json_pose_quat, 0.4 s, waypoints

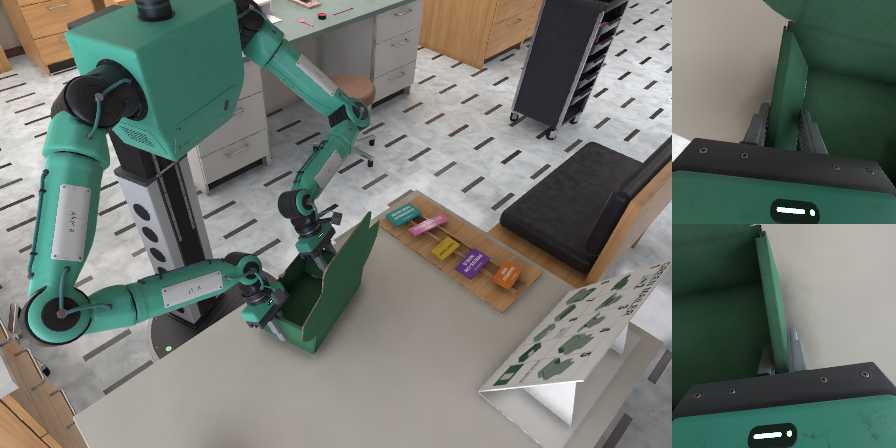R 482 -239 18, 48 -2 -88, -2 -100 1, 9. L 491 -12 38, 50 -2 -87, -2 -100 1, 35. Base. Camera 893 -757 1014, -33 64 -69, 88 47 1
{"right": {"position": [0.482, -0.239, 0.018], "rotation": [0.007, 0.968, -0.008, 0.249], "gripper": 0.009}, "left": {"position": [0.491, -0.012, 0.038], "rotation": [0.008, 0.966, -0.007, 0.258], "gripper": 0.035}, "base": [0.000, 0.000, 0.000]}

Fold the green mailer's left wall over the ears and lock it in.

{"right": {"position": [0.483, -0.239, 0.013], "rotation": [0.009, 0.964, -0.006, 0.267], "gripper": 0.000}, "left": {"position": [0.491, 0.003, 0.027], "rotation": [-0.004, 0.964, -0.009, 0.266], "gripper": 0.008}}
